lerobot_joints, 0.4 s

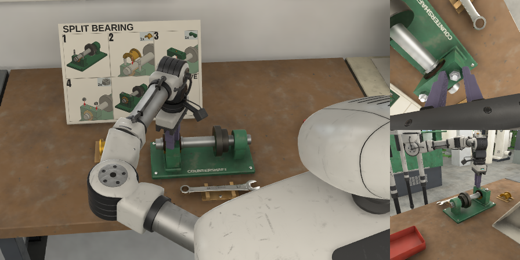R joints -47 96 88 91 -96 -92 89, 794 12 999, 0 0 -100, -73 68 0, 26. Torso joints 688. Camera -80 343 1908, 67 -30 -68, -39 -92 3
{"j1.pos": -46.8, "j2.pos": 95.9, "j3.pos": 88.1, "j4.pos": 90.5, "j5.pos": -96.0, "j6.pos": -91.8, "j7.pos": 89.1, "grip.pos": 24, "t1.pos": 688.4}

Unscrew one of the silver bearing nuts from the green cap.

{"j1.pos": -46.5, "j2.pos": 94.4, "j3.pos": 87.0, "j4.pos": 90.4, "j5.pos": -94.6, "j6.pos": -93.0, "j7.pos": 141.3, "grip.pos": 24, "t1.pos": 690.8}
